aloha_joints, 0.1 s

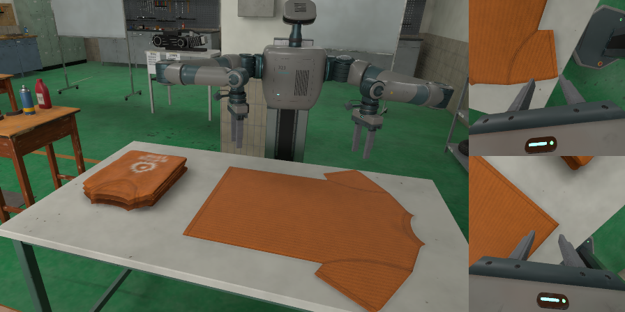R joints 92 49 -88 121 -88 92 -40, 514 -234 137, 0 0 -100, -93 -37 0, 63. L joints 77 55 -74 126 87 -99 2, 483 270 108, 0 0 -100, -93 -37 0, 64. Torso joints 658. Base. Camera 1740 -118 627, -91 -9 -41, -11 99 1
[1.339, 0.958, -1.290, 2.207, 1.516, -1.725, 0.037, 0.50, 1.605, 0.861, -1.544, 2.112, -1.528, 1.604, -0.698, 0.49, 0.658, 0.000, 0.000, 0.000]

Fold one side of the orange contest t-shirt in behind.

[1.322, 0.960, -1.305, 2.215, 1.488, -1.706, -0.111, 0.47, 1.595, 0.881, -1.592, 2.117, -1.566, 1.559, -0.567, 0.46, 0.654, 0.000, 0.000, 0.000]
